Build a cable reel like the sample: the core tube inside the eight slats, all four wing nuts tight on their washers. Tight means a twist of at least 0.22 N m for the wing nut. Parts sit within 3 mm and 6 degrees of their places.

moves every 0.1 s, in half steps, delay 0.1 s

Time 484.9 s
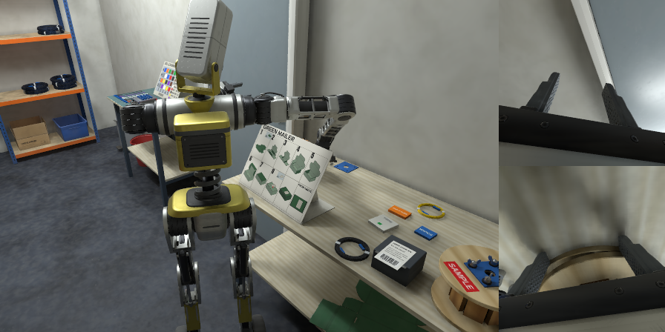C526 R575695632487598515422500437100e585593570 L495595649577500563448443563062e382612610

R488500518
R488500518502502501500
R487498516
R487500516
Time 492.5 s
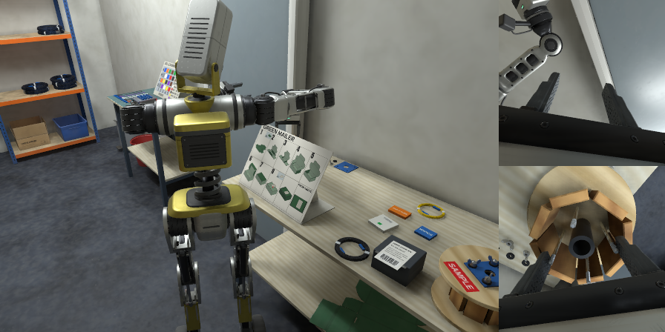C526 R545663666500600500400500505093e573592602 L495595649577500563448443563062e382612610

hold
R500500500500500500497
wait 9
R500500500500500500490
R500500500500500500490
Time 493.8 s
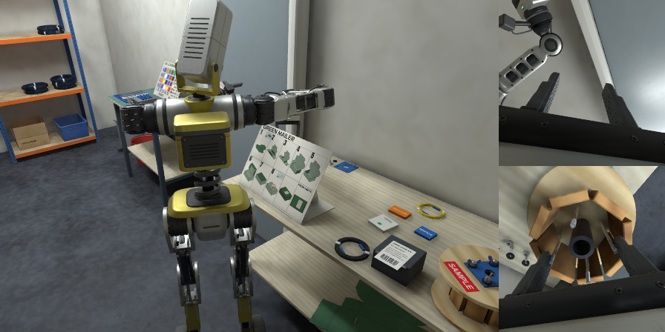C526 R545663666500600500400500505090e573592602 L495595649577500563448443563062e382612610

R500500500500500500490
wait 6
R500498500
R500496500
R499492502
R499490502
R499486502
R497484501
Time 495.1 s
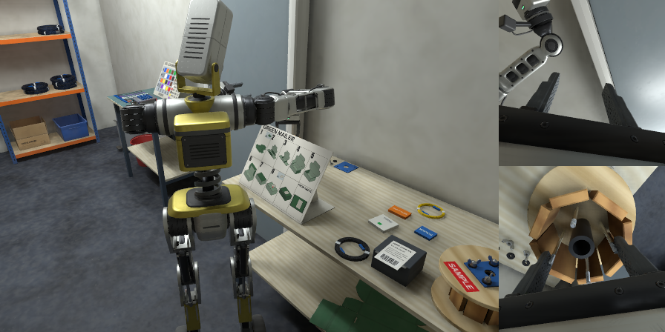C526 R545663666500600500400500505089e573592602 L495595649577500563448443563062e382612610

R498486499
R500488500
R500486500
R500486500
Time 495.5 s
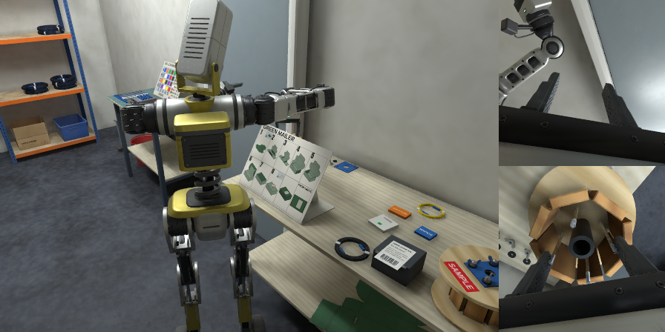C526 R545661666500600500400500505089e573592601 L495595649577500563448443563062e382612610

hold
hold
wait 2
R500494496
R503494492
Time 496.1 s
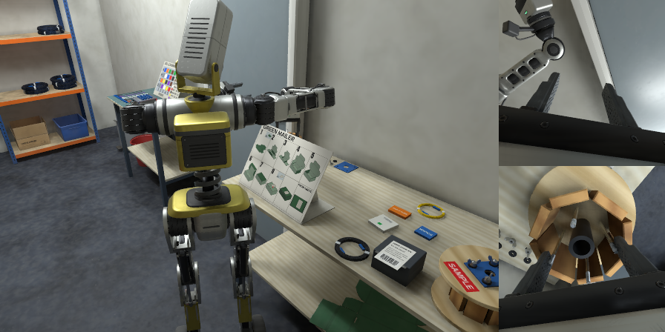C526 R545660666500600500400500505089e573591601 L495595649577500563448443563062e382612610

R505496492
R507496493
R509494489
R511494486
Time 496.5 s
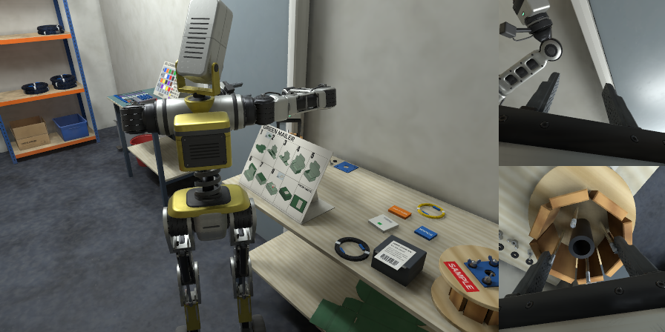C526 R546660665500600500400500505089e574591600 L495595649577500563448443563062e382612610

R513494484
R514496483
R515498481
R516496479500498500500
